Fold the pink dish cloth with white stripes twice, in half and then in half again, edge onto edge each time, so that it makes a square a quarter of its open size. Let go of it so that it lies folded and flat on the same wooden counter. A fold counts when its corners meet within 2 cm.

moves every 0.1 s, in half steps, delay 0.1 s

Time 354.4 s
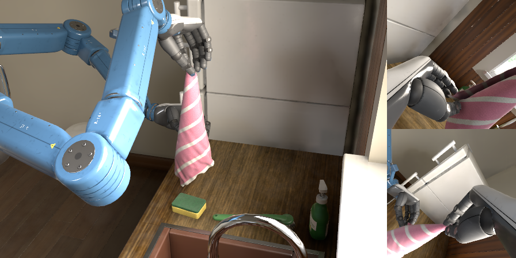C531 R491640563536593503526486596000t518559677i531573679m505572678r482570673l461573655e443633434 L494705583539514409408500461016t522453677i530417678m506414678r482413673l460413655e372662701

Lt500495500i500504500m500505500r500505500l501506500
Lt500495500i500505500m500505500r500505500l501506500
Lt500495500i500505500m500505500r500505500l500506500
Lt500495500i500505500m500505500r500505500l500506500
Lt499495500i500505500m500505500r500505500l500506499
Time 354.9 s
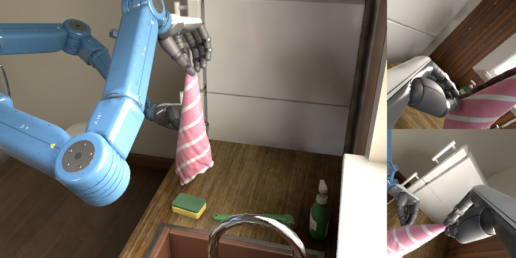C531 R491640563536593503526486596000t518559677i531573679m505572678r482570673l461573655e443633434 L494705583539514409408500461001t522445677i530425678m506422678r482421673l461423656e372662702

Lt499495500i500506500m500505500r500505500
Lt500494499m500505500r500505500
Lt500492499m500505500r500505500l500501500
Lt501493498i499506498m500501499r500504500
Lt501486496i499509497m500502499
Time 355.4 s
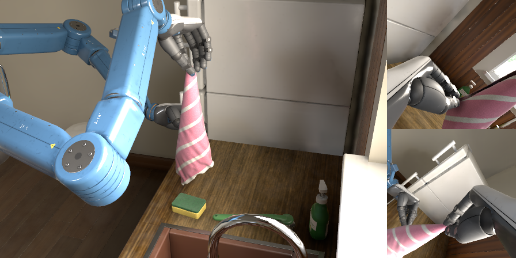C531 R491640563536593503526486596000t518559677i531573679m505572678r482570673l461573655e443633434 L494705583539514409408500461000t521444678i530427679m506428678r482429673l461427655e372662701

Lt502481494i499512496m500504498
Lt502479493
hold
hold
hold
